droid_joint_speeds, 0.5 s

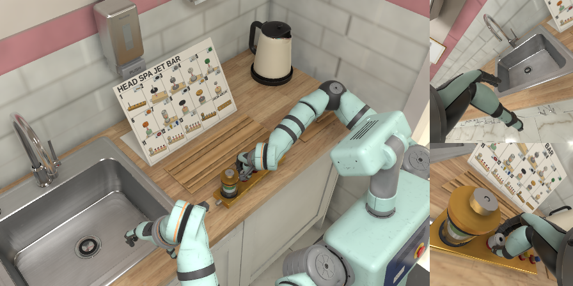R joints 118 29 -86 102 110 -113 154, 480 47 53, -1 1 -100, 95 -31 -1, 18, tips 9 23 104, 20 54 105, 5 54 104. L joints 133 125 -77 115 136 -125 83, 355 478 272, 0 1 -100, -91 -42 -1, 81, tips 13 10 103, 18 -89 104, 3 -90 105. Torso joints 179. Base. Camera -89 690 1118, 50 -46 -73, -68 -73 -1

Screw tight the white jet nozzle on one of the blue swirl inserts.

[-0.12, 0.11, 0.12, 0.13, -0.22, 0.10, -0.33, 0.72, -0.010, -0.031, 0.008, 0.002, 0.017, 0.003, 0.000, 0.014, 0.004, 0.00, -0.01, 0.01, 0.01, 0.01, -0.01, 0.02, 0.00, 0.000, 0.000, 0.000, 0.000, 0.000, 0.000, 0.000, 0.000, 0.000, 0.000, 0.000, 0.000, 0.000]
